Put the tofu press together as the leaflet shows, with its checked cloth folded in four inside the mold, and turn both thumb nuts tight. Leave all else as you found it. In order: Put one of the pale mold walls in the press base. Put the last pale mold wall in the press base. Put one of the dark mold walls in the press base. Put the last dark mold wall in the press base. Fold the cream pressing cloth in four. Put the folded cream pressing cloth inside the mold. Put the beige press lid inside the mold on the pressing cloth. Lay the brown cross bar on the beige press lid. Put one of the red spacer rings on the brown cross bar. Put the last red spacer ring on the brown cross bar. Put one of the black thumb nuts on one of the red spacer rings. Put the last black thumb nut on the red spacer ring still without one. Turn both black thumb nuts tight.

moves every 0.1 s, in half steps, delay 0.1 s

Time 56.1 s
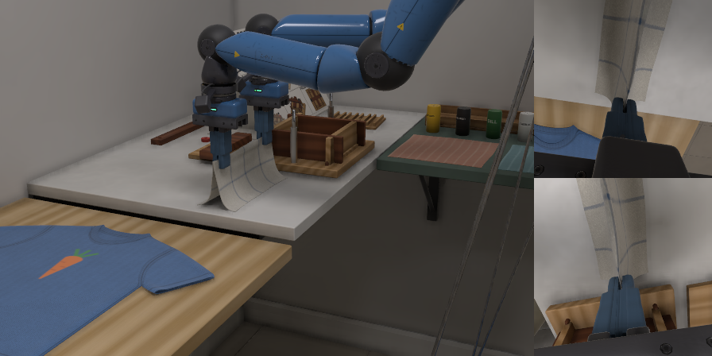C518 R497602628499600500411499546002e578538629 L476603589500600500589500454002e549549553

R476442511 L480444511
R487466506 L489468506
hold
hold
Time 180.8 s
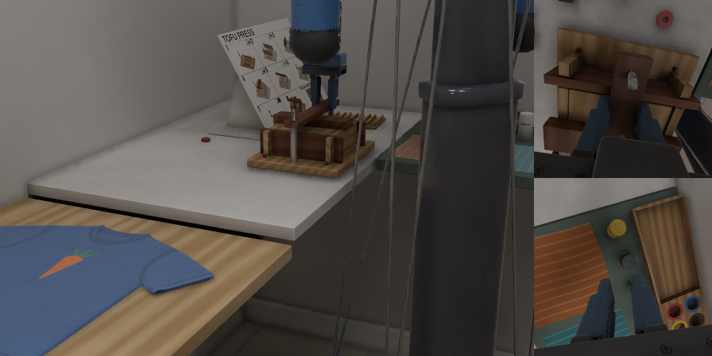C518 R620568704498596529554477581022e626544614 L534598680500600500590500457031e523546601

hold
L500500500502500498519
hold
L500498500500500500500
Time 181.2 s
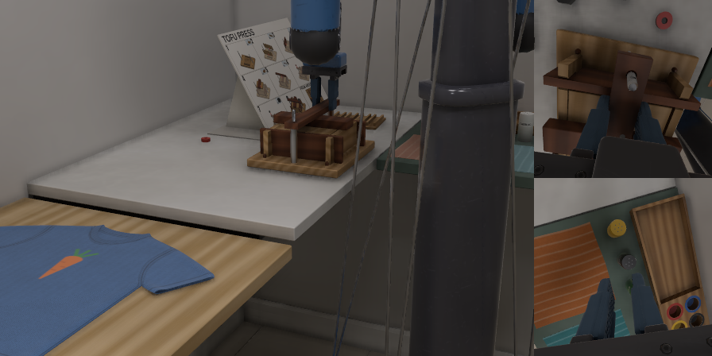C518 R620568704498596529554477581022e626544614 L534598680501600501590500456031e523546601

hold
hold
hold
L500496500
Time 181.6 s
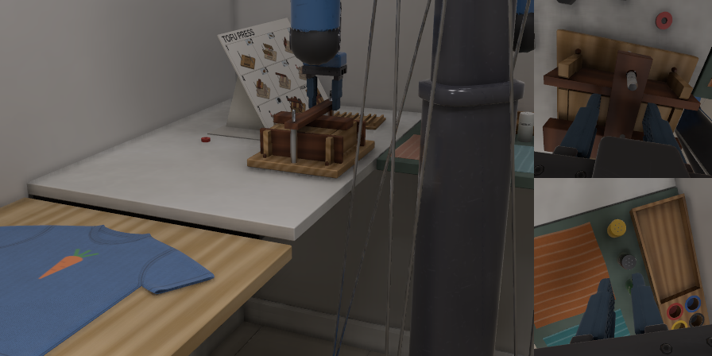C518 R620568704498596529554477581022e626544614 L534598680500600501590500456050e523546601

L496476499
L488458502
L463466506500498500500
L435484512502496498503
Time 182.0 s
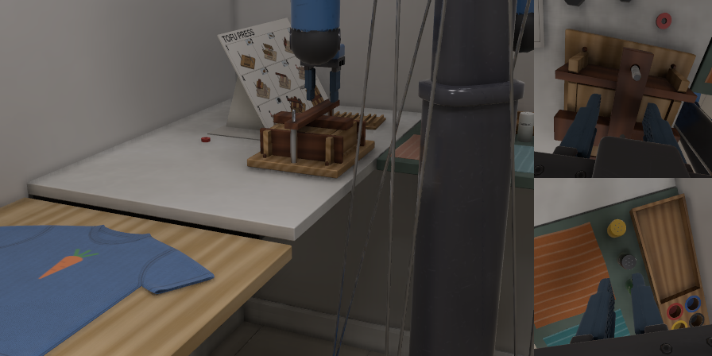C518 R620568704498596529554477581022e626544614 L532592681501600501590500456050e523546601

L408502520504494499500
L387516525506492499500
L377526526509488497496
L376532528510488498500
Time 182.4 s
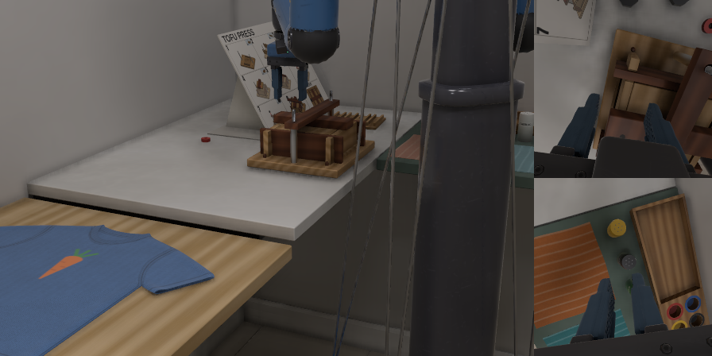C518 R620568704498596529554477581022e626544614 L510594686503600505592499461053e522546604

L379534534510488498500
L385538539510486498505
L390540544510486500500
L395544549510488500500
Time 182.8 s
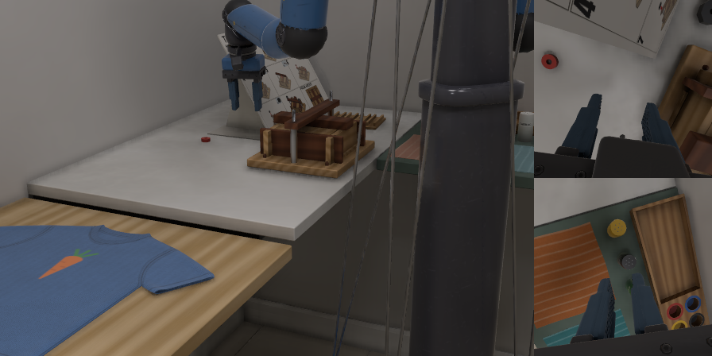C518 R620568704498596529554477581022e626544614 L484602694505599513596499471048e517545613

L403546554510490500500
L413546556508490501500
L435542545506494501500
L459534532504498501500
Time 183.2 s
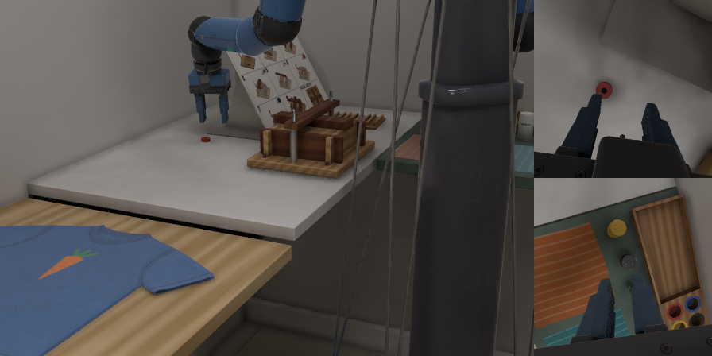C518 R620568704498596529554477581022e626544614 L464612705505598519598499478048e505540627

L481518517
hold
hold
L502500498
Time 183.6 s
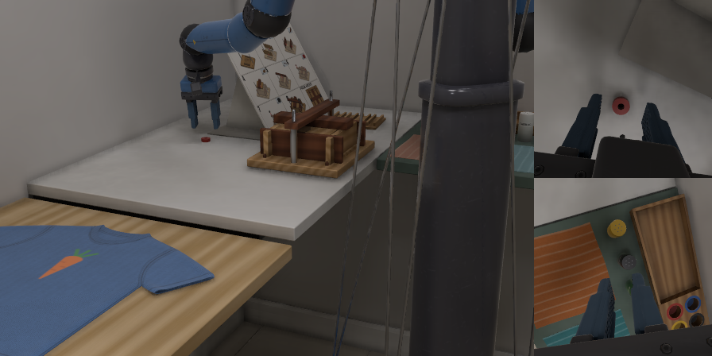C518 R620568704498596529554477581022e626544614 L460615709505598520598500478048e500537633

hold
hold
L502502500
hold
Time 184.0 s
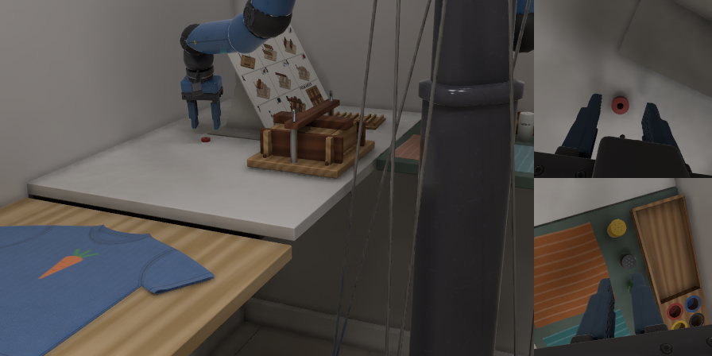C518 R620568704498596529554477581022e626544614 L460615708505598520598500478048e500537632

hold
L500498500
hold
L500508500
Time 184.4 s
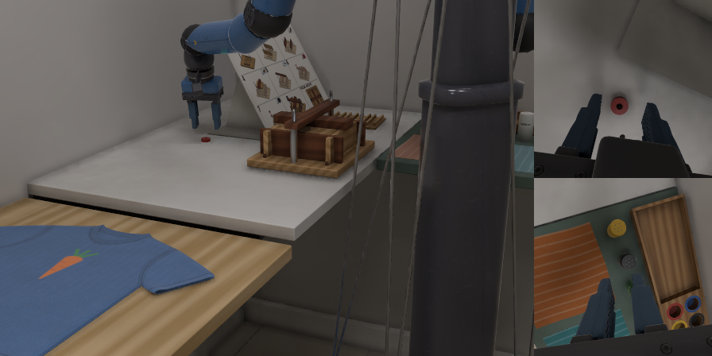C518 R620568704498596529554477581022e626544614 L460616708505598520598500478048e501537632

L498524500
L496532501500498500500
L496526501
L498518500
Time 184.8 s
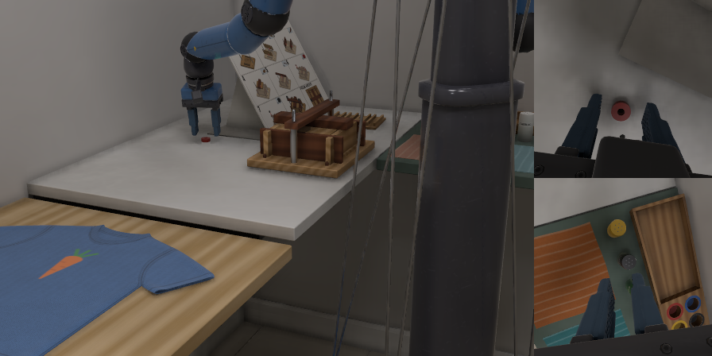C518 R620568704498596529554477581022e626544614 L460621709505598520598500479048e499536634

L500512500
L500506500
hold
hold
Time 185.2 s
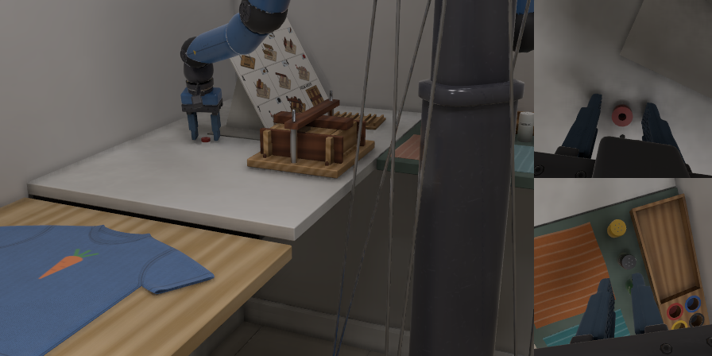C518 R620568704498596529554477581022e626544614 L460623709505598520598500479048e498535636

L500500500500500500460
L500500498500500500460
L500498500500500500460
L500500500500500500460
L500500500500500500472
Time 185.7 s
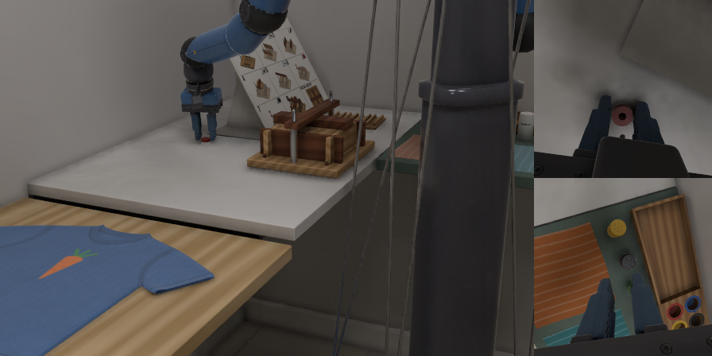C518 R620568704498596529554477581022e626544614 L460623709505598520598500479023e498535635

hold
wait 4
L511474494
L525448484500502500500
L553438472500504500500
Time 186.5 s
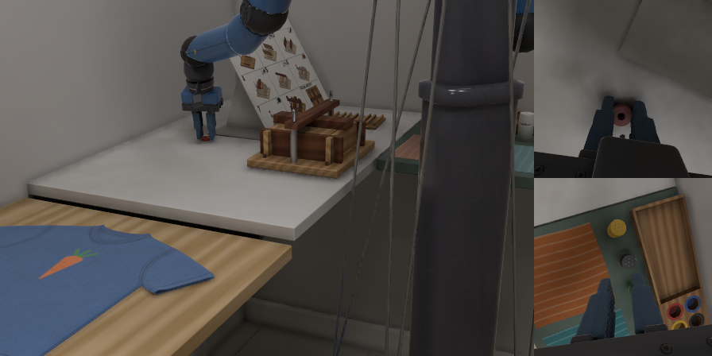C518 R620568704498596529554477581022e626544614 L460621708505598520598500479022e500536634

L581436462500508500500
L599436460500510500500
L609438464500510500500
L615440475500512498500
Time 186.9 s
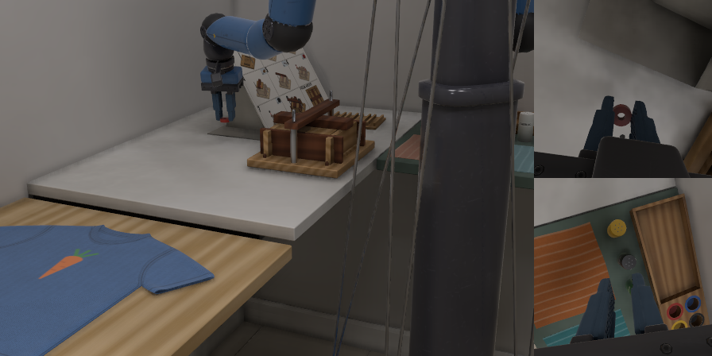C518 R620568704498596529554477581022e626544614 L476607701505598521597501474022e512543619

L618442483498514498500
L621444492498514498500
L624446497500512498500
L628446497500512498500
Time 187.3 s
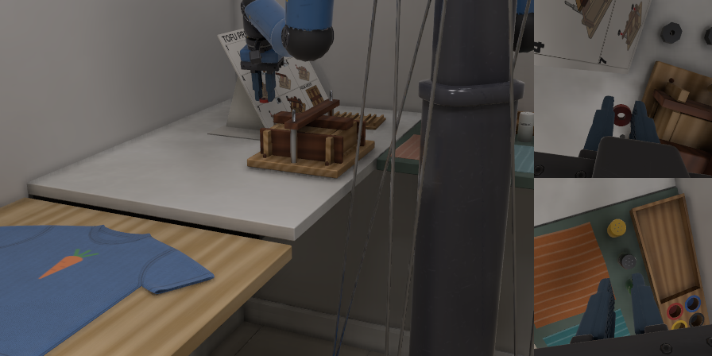C518 R620568704498596529554477581022e626544614 L502594696506598520594501466022e520546608

L628448495500512498500
L621462490498510498500
L605476486498508498500
L573498489
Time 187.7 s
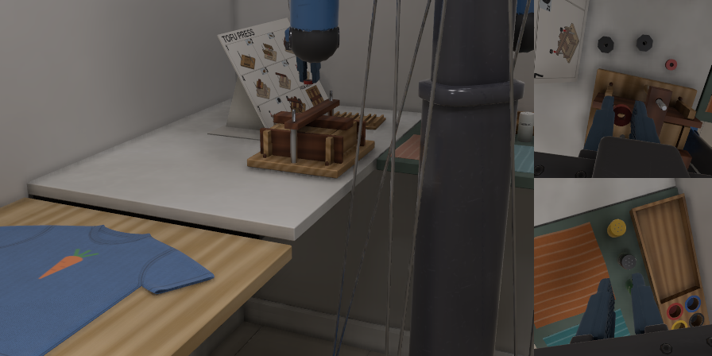C518 R620568704498596529554477581022e626544614 L529583695508598519591501458022e523546606

L539518494
L515522496
L504514499
L502508498
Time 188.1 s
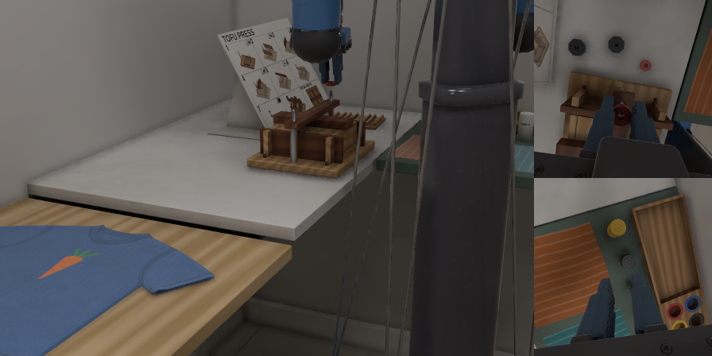C518 R620568704498596529554477581022e626544614 L539585693509598519590500457022e523546605

L502504498
hold
L500500500
hold
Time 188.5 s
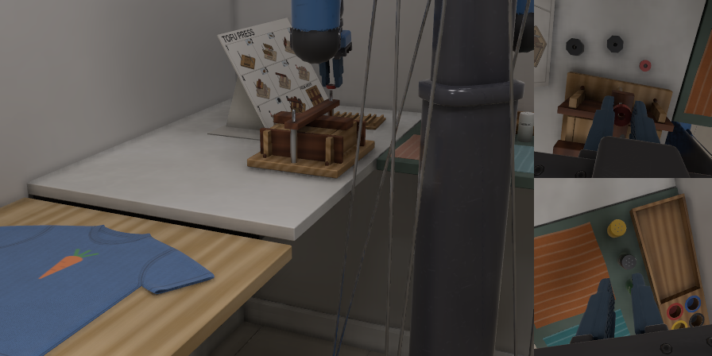C518 R620568704498596529554477581022e626544614 L540586693509598519590500456022e523546604

hold
hold
hold
L500498500
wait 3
L499502496
L499504494
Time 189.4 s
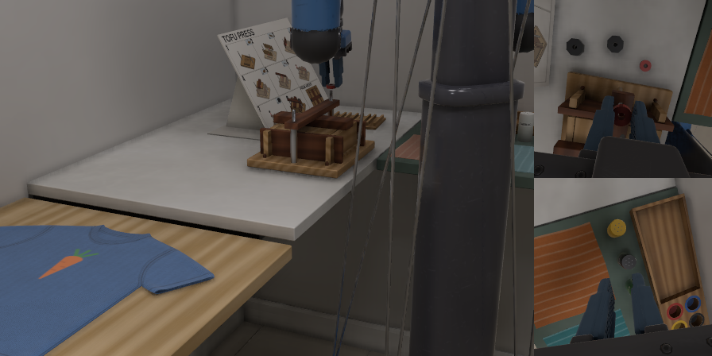C518 R620568704498596529554477581022e626544614 L540586693509598519590500456022e523546604

L499510496
L498514498
L500510498
hold
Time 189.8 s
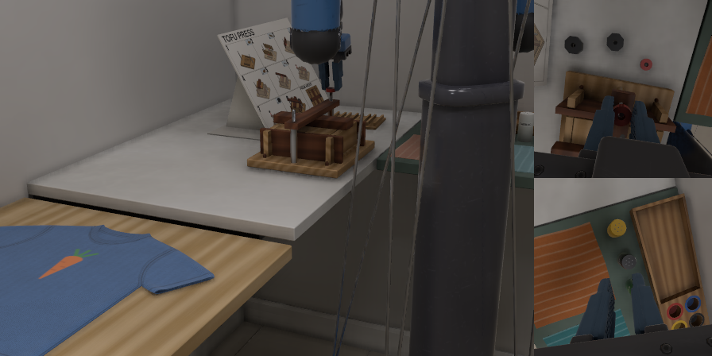C518 R620568704498596529554477581022e626544614 L539589692509598519590500456022e523546603

hold
hold
L498512500
L498522500
L500524500
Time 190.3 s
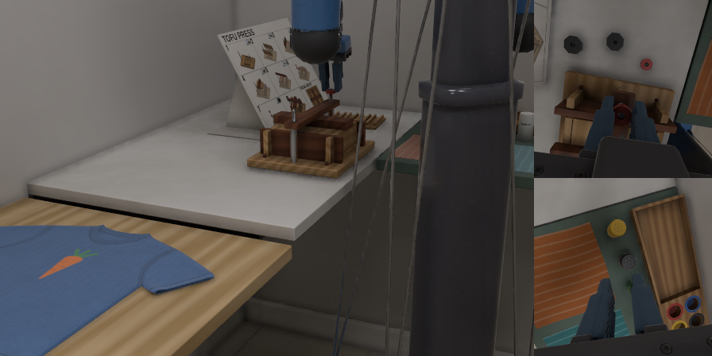C518 R620568704498596529554477581022e626544614 L539590692509598519590500456022e523546603

L500520500
L500510500
hold
L500500500
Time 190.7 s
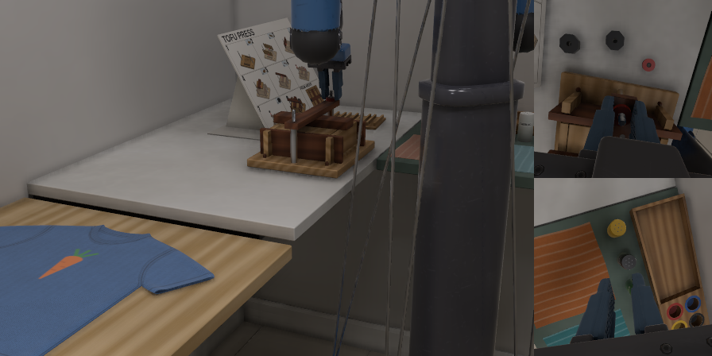C518 R620568704498596529554477581022e626544614 L539594692509598519590500456022e523546602

hold
L500500500500502500516
hold
hold
hold
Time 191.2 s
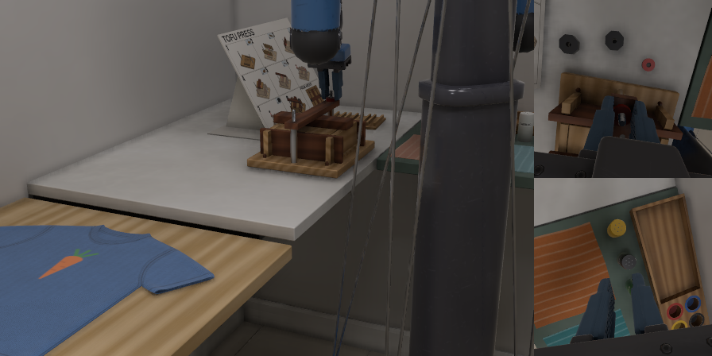C518 R620568704498596529554477581022e626544614 L539594692509598519590500456022e523546602

hold
hold
L500496500
L502474500
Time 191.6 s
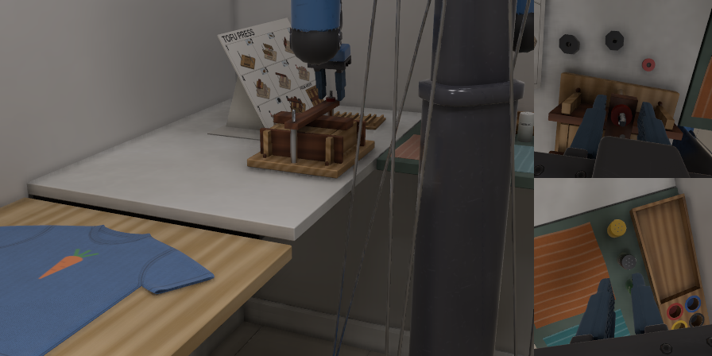C518 R620568704498596529554477581022e626544614 L539594692509598519590500456038e523546602

L506454503500498500510
L518462513498496502500
L533488523493492503500
L553530526485484506500
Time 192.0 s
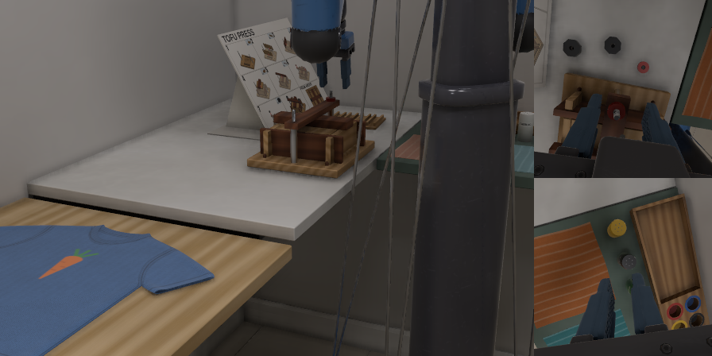C518 R620568704498596529554476581022e626544614 L542587694508598518591500458048e523546605

L565568522479476507500
L554596516479474507500
L535608509481476505500
L518594501490486502500
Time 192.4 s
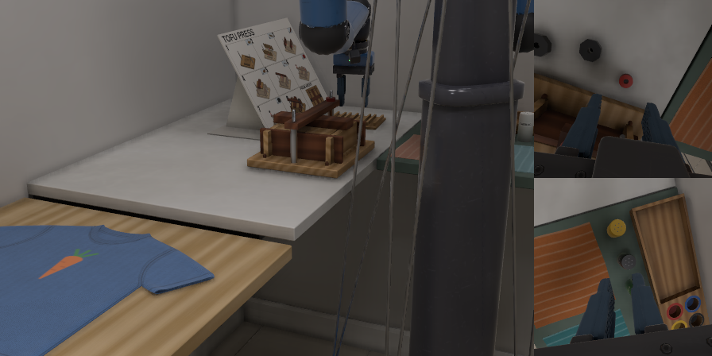C518 R620568704498596529554477581022e626544614 L554604698501600504597500474048e528544618

L506568499498494500500
L500536498500498500500
hold
hold
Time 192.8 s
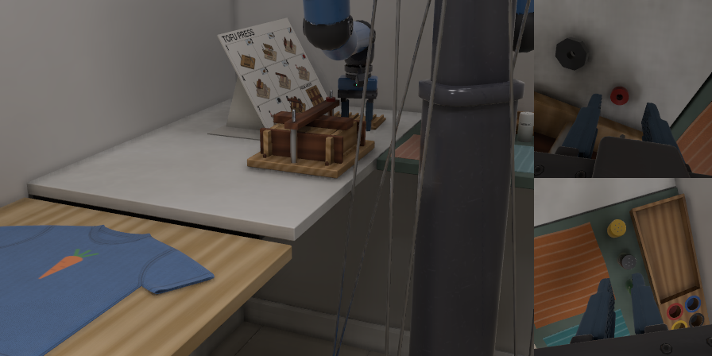C518 R620568704498596529554476581022e626544614 L556616698499600500598501479048e531542624

hold
L496516499
L492530501
L494530501
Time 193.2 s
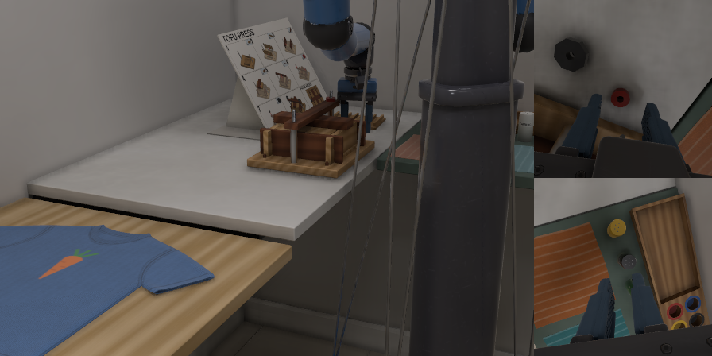C518 R620568704498596529554477581022e626544614 L555619698499600500598501479048e531542624

L496524499
L498516498
L500508500
hold
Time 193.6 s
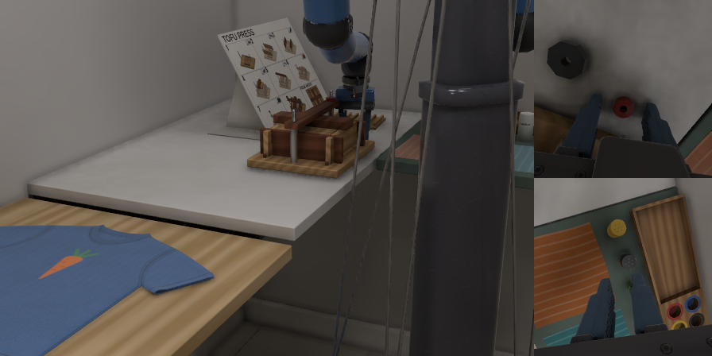C518 R620568704498596529554477581022e626544614 L554623698500600500598500479048e531542625

hold
L500500500500500498460
L500500500500500498460
L500500500500500500460
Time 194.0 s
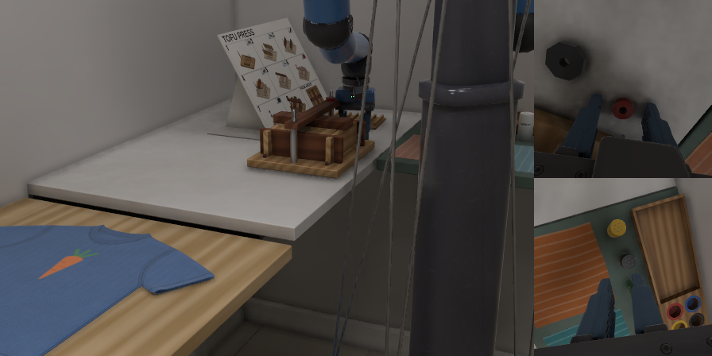C518 R620568704498596529554477581022e626544614 L554624698500600500598500479048e531542625

hold
L500500500500500500467
hold
hold
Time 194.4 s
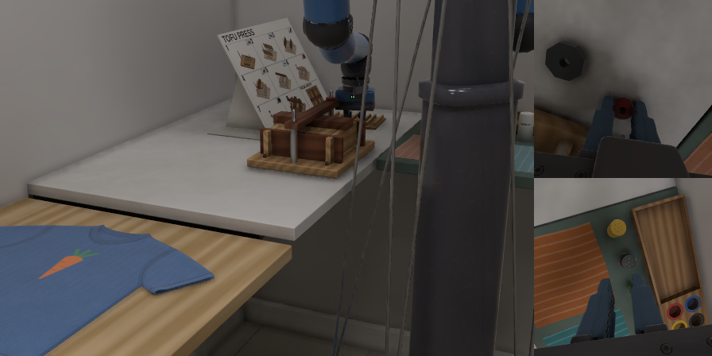C518 R620568704498596529554477581022e626544614 L554624698500600500598500479023e531542625

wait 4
L501470496
L501440492
L499412478
L498394461500498500500
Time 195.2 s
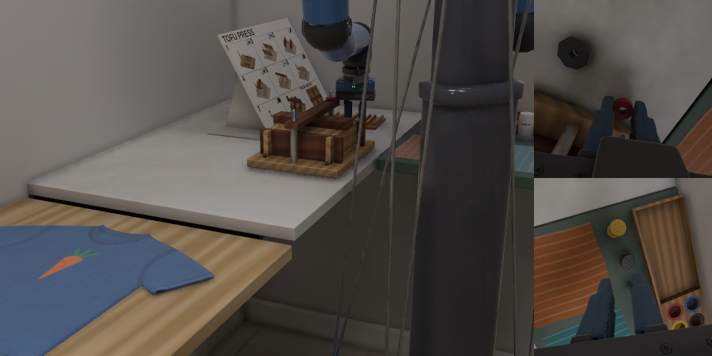C518 R620568704498596529554477581022e626544614 L555615697500600501598500479023e530543622

L489392438498492502500
L476400417498488502500
L460414407498486500500
L442428402498484500500
